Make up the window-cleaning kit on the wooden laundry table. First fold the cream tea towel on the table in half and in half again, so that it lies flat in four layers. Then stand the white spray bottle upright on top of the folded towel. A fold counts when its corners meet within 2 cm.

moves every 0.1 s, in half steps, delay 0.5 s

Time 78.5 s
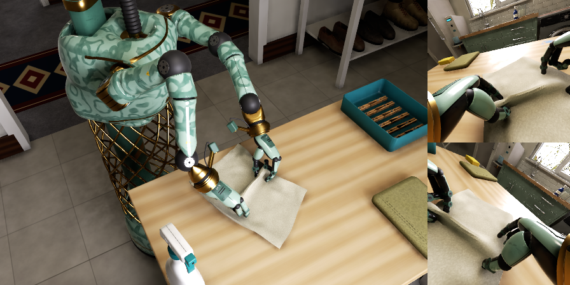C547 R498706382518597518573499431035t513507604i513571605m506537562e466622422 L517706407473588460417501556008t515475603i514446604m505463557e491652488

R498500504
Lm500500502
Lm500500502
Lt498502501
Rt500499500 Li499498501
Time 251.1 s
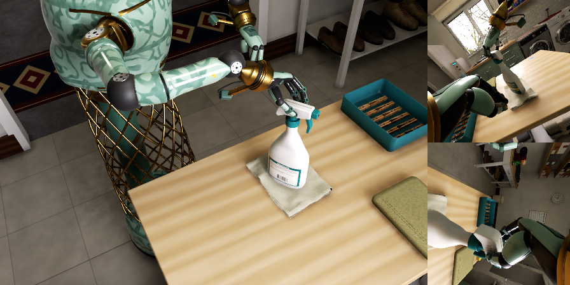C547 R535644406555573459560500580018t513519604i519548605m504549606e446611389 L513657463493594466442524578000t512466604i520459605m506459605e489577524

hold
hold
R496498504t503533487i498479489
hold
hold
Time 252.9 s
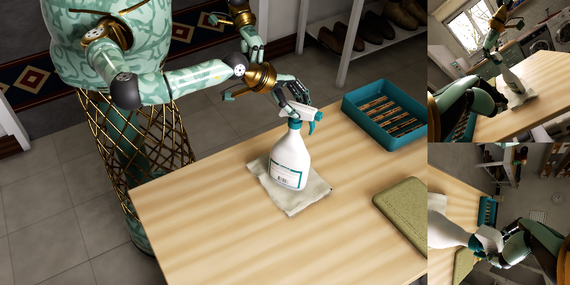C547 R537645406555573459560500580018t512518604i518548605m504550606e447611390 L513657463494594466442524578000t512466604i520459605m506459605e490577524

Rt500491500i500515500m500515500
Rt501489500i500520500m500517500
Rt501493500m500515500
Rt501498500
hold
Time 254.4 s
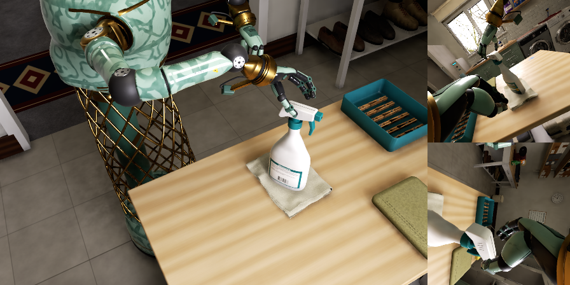C547 R535634406555573459560500580060t513503604i517576605m503576605e447608390 L513657463493594466442524578000t512466604i520459605m506459605e490577523

R450488517m500502500
R464490514
R481494510
hold
hold
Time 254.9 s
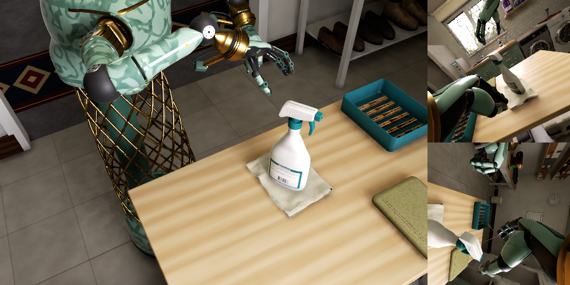C547 R520625411555572459560500580069t513499604i518580605m503580605e436605387 L512657463494594466443525578000t512466604i520459605m506459605e490577524

hold
hold
hold
R496502502
hold
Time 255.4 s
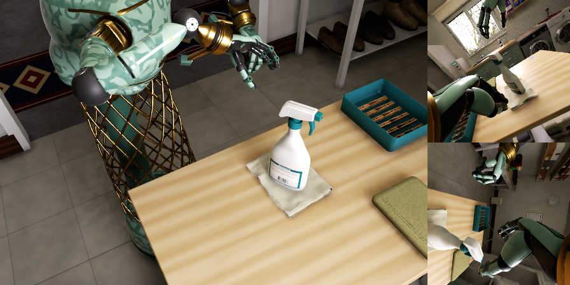C547 R515624412555573459560500580070t513498604i518581605m503581605e433605386 L513657463493594466442524578000t512466604i520459605m506459605e490577524

R498500502
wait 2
R496504502t500502500i500498500m500499500 L498504500498500500500
R485524490508500499500t500504501i500496501 L497522490492498497500t500499499i500501499m499500500
R472550477516500498500t500512501i500492501m500496500 L494542475485498492500t500502500i501495501m500497501
R461566466520500498500t500505500i500494500m500495500 L492554463481498490500t500506500i501492500m500492500
R457574463524500498500t500507500i500493500m500491500 L492562459477498490500i501492500m500493500
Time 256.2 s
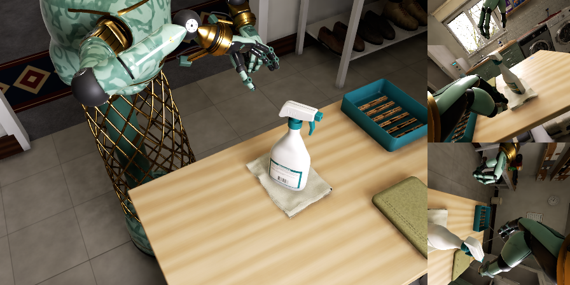C547 R515624412555573459560500580070t513498604i518581605m503581605e432605386 L513657463494594466442524578000t512466604i520459605m506459605e490577524

R457578463524500498500t500500499i500499500m500498500 L492564459477498490500t500508500i500490499m500491500
R461580466524500498500t500511499i500493500m500495500 L494564463477496490500t500504501i500494500m500495501
R471582471524500498500t500503500i500496500m500495500 L495560467479496492500t500505500i500493500m500494500
R481586474524500498500t500504500m500491500 L495556471481498492500t500504500i500495500m500495500
R492586475522500498500t500503500i500495500m500495500 L494548477485498492500i500496500
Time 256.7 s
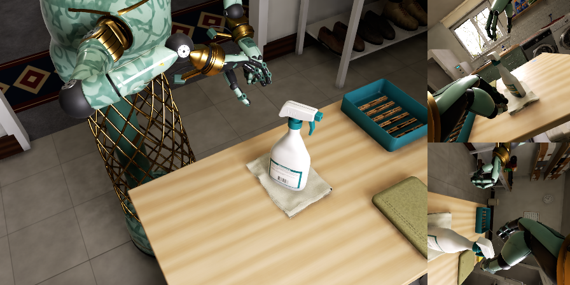C547 R509636406556576468560489580057t513506605i518573606m503576605e419615383 L512667456499589455443536574001t512469604i520456606m505454605e497590512

R504584478520500498500m500495500 L494540481486498495500t501502500i500497500m500497500
R508586479520500500500t500504500i500495500m500495500 L496538483488500495500
R510590479520500498500m500498500 L495538485488500495500t501502500i500498500m500498500
R512586481521502496500t501512498i500491498m500496499 L495538485488498495500
R512580483519502496500t500504500i500497500m500497500e557556508 L495536485490498495500i500498500
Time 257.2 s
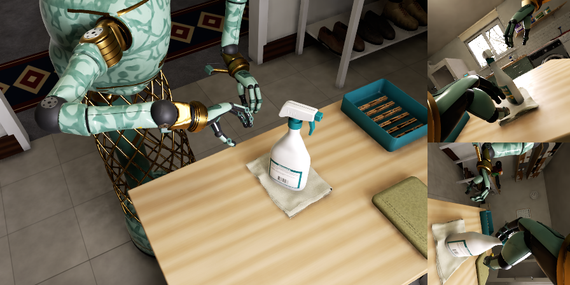C547 R501660397558581488559469574043t513512605i518568606m503567605e411621384 L511683445507578438445555563018t512476604i520446605m505445605e502614503

R508572485516502498500t500506499i500495499m500496499 L495532487492498497500
R505564486516502500500t499498501i500501501m500499501 L495526491492500497500t500501500m500499500
R505552490512500499500t500501500i500499500m500499500 L495520493492500497500
R503540494508500499500t500498500i500501500 L497516494494498497500
R500524498t500499500i500501500 L498510498
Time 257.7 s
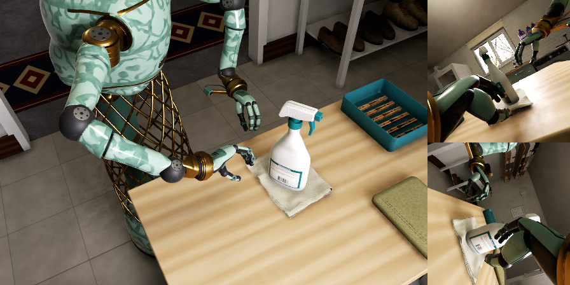C547 R504684391559580504559453566028t513520604i517559605m504562605e424629384 L510694439512570430447564556024t513479604i520443605m505442605e500630501

hold
hold
R498496502500502500500
hold
R498498504500500500500
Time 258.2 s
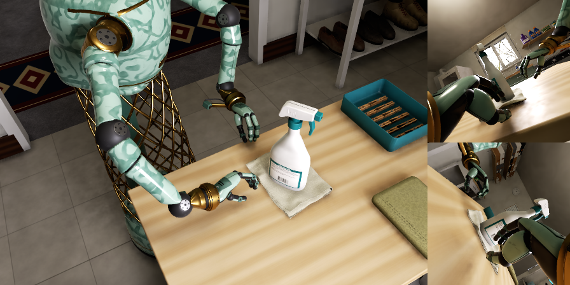C547 R506699388561578514558444560025t513521604i517558605m504559605e435641389 L510700436514566426448569551026t513480604i520442605m505441605e497639500

hold
L500500502
L504498502
hold
hold
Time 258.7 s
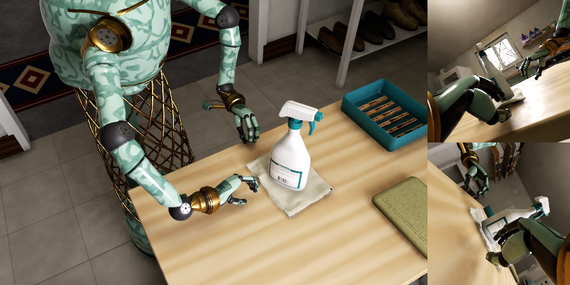C547 R506700387561578514558444559027t513520604i518559605m504559605e435641389 L510700436514566426448569551026t513480604i520442605m505441605e497639500

hold
R489472507498504504500t500496500i500504500m500503500 L495474514504500502500t500504500i500496500m500496500
R481442508495506508500t500495500i500505500m500504500 L491444525509500507500t500505500i500495500m500495500
R473424509493508507500t500492500i500508500m500508500 L489424533513500509500t500509500i500492500m500492500
R471416511493510509500t500496500i500503500m500504500 L486416537515500510500t500505500i500496500m500496500
R473418513495508510500t500491500i500508500m500508500 L486418537513500509500t500509500i500492500m500492500
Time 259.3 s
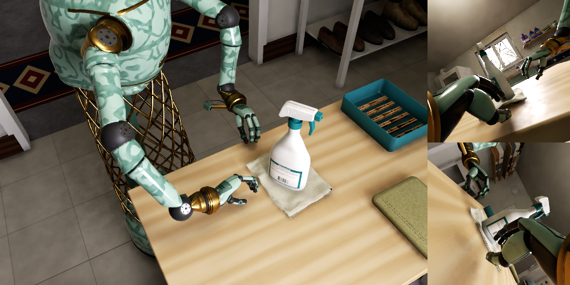C547 R506700387561578514558444559027t513520604i517559605m504559605e435641389 L511700436514566426448569551026t513480604i520442605m505441605e497639500

R475428511495508508500t500496500i500503500m500503500 L489426533511500509500t500503500i500497500m500497500
R481442508495506508500t500492500i500508500m500508500 L491438527511500507500t500508500i500492500m500493500
R485454507497504506500 L494452521509500507500m500495500
R491472505 L497474514
L497492506
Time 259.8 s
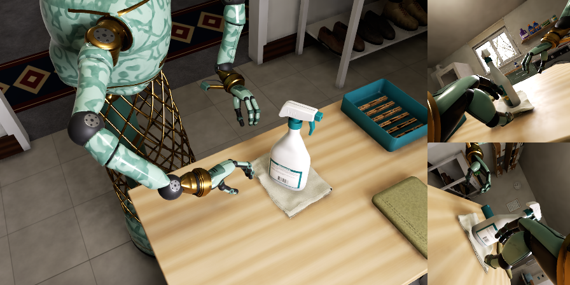C547 R500682388555583505567452557040t513513604i518566605m504566605e417625384 L508683443510574434444559558040t513487604i520434605m505434605e502613504

R500498504500500500500
hold
hold
hold
hold
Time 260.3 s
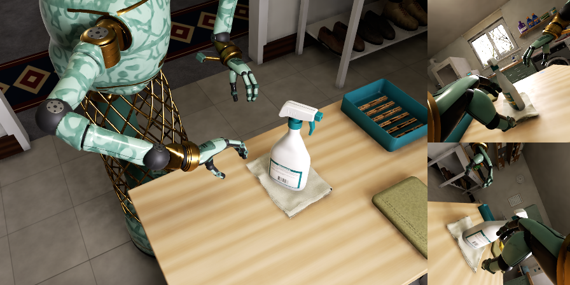C547 R496670389551586500571457556057t512505604i518574605m503574605e410621385 L506671449505580440441551562057t513495604i520426605m506426605e500599508

hold
R498498502 L496500504
hold
hold
hold
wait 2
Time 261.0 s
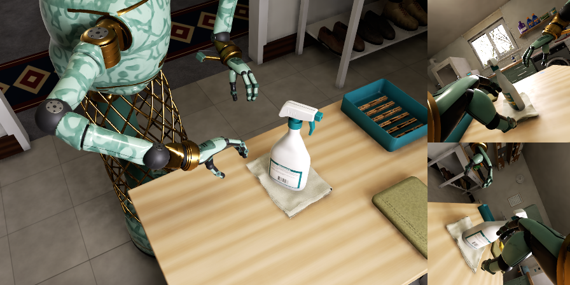C547 R496670389551586500571457555057t512505604i518574605m503574605e409621385 L506671449505579440441551562057t513496604i520426605m506426605e500599508

hold
hold
hold
hold
hold
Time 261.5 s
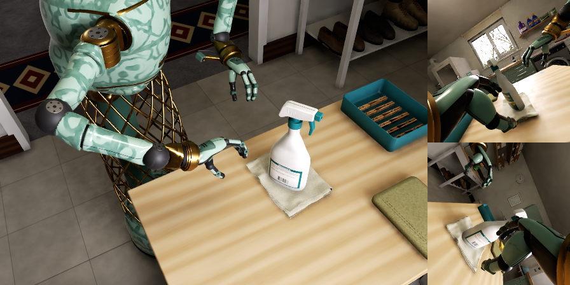C547 R496670389551586500571457555057t512505604i518574605m503574605e409621385 L506671449505579440441551562057t513496604i520426605m506426605e500599508

hold
hold
hold
hold
hold
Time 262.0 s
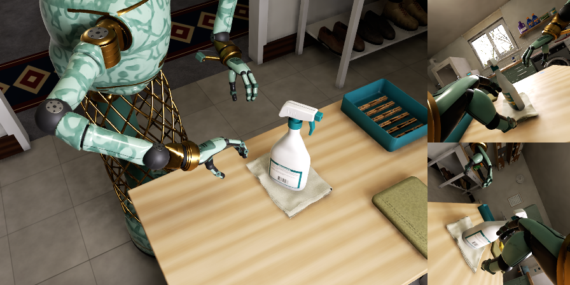C547 R496670389551586500571457555057t512505604i518574605m503574605e409621385 L506671449505579440441551562057t513496604i520426605m506426605e500599508

done
